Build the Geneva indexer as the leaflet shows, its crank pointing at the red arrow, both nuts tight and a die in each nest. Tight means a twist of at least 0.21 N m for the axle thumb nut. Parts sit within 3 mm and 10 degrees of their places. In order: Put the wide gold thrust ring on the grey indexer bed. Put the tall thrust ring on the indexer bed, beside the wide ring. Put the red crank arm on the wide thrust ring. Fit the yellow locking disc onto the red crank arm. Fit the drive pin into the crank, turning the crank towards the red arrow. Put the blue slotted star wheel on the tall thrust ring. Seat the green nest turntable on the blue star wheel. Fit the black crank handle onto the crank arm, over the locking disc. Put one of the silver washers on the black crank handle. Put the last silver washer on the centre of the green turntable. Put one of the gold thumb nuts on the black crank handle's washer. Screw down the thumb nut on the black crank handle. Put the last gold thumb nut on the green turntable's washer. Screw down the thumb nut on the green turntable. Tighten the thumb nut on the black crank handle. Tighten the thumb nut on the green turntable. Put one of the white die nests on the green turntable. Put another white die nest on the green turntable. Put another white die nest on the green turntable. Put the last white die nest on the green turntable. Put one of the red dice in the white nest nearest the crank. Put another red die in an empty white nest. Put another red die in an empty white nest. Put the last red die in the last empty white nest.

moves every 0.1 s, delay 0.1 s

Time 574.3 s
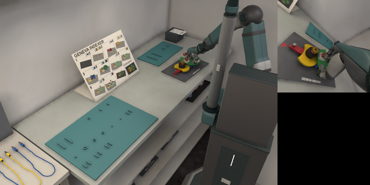C536 R586713633503599516452488587013t517527606i518566607m506543574e626604544

R474494540493510508500
R474494540494510508500
R475494539494509507500
R480495532495508506500
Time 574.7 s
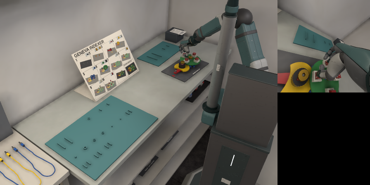C536 R574710652492600504468494594013t517527606i518566607m506543574e621612556

R485496523497506505500
R491497514499504503500
R495498508499502502500
R498499504
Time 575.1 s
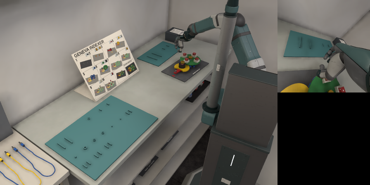C536 R567709662486599499476498597013t517527606i518566607m506543574e617619563

hold
R500500500
hold
hold
B494500497
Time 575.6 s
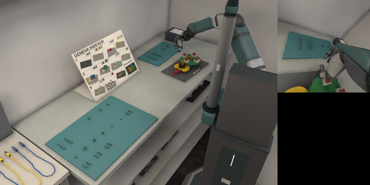C536 R566708663485599499478498597013t517527606i518566607m506543574e616620564

B484500492
B473500487
B462501482
B453501477
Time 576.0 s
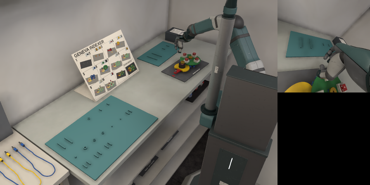C536 R566708658485599499480498598013t517527606i518566607m506543574e615620559

R501499500 B445501473
B439502471
R501500500500500500500 B434502468
B432502469
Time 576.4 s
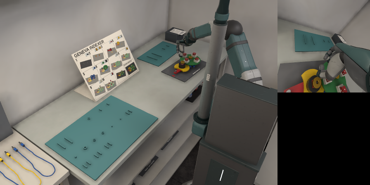C536 R567708644485599500489498599013t517527606i518566607m506543574e607620542

B432502469
B433502468
B438502470
B443502473
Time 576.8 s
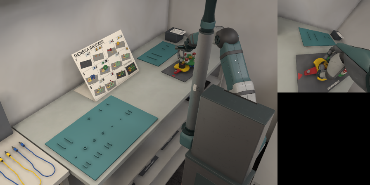C536 R565708625485599502498498600013t517527606i518566607m506543574e596620520

B452501478
B460501483
R499500500 B470501486
B482500491
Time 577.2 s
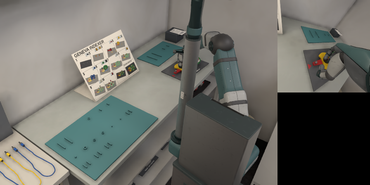C536 R563708613485599503504498600013t517527606i518566607m506543574e586620505

hold
hold
hold
hold
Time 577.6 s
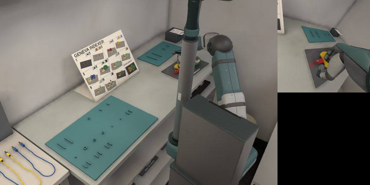C536 R562709612485599503505498600013t517527606i518566607m506543574e583620502

hold
hold
R499505509
R496510519499501501500
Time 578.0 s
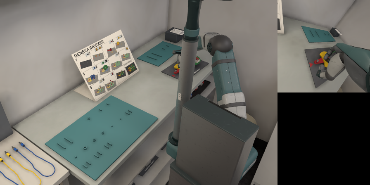C536 R562708612485599503505498600013t517527606i518566607m506543574e584620502

R494517529499502501500
R492520536500502502500
R492521539500502502500
R493521537500502502500
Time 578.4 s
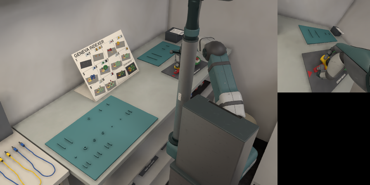C536 R559716625483599502508500600013t517527606i518566607m506543574e582631511

R494519527500501501500
R496515515
R498510506
R500506502
